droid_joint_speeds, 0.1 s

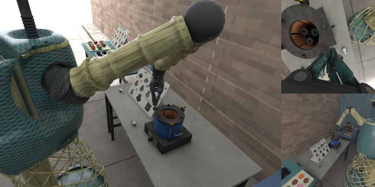R joints 142 46 19 131 -78 -49 -152, 547 -294 264, 0 0 -100, -51 86 0, 3. Torso joints 705. Base. Camera -189 -813 892, 63 56 -54, 68 -74 3

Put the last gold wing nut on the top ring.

[-0.12, -0.05, 0.02, -0.03, -0.08, 0.08, 0.07, 1.00, 0.005, 0.000, 0.000, 0.00]
